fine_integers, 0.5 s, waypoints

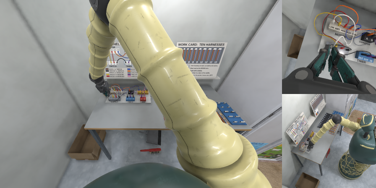R 820 55 116, 34 -12 -93, -32 -95 0, 8. Base. Head -18 40. Camera 131 -26 639, 73 -24 -64, -31 -95 0
82050,5510,11597,29900,-4926,5582,835,0,0,0,-3153,6987

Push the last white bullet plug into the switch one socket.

81925,5566,7475,29902,-4911,5560,418,0,12,-1,-3154,6987
